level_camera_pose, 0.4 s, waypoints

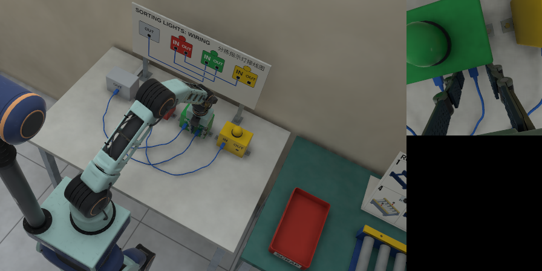R 160 1405 978, 5 99 9, 89 0 -46, 41. Base. Camera 1468, 11 82 56, 99 -13 0
R540851495505599509589500454041 B500500500

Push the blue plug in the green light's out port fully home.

R540849494505599509589500454041
